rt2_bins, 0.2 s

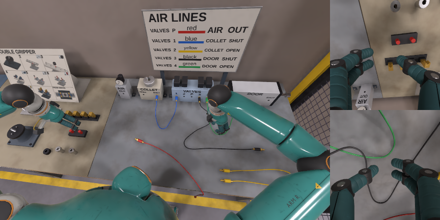R 433 -305 88, 5 -15 -99, -80 -60 5, 22, tips 0 -20 145, 12 19 146, -12 19 147. L 349 320 163, 10 -1 -100, 16 99 0, 40, tips 0 29 145, 12 -28 147, -12 -28 146. Base. Camera 106 -171 732, 51 14 -85, 13 -99 -8

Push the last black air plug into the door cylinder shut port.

0 119 111 126 132 127 108 212 128 128 128 128 128 128 128 128 128 128 128 128 128 128 128 175 128 128 128 128 128 128 128 128 128 128 128 128
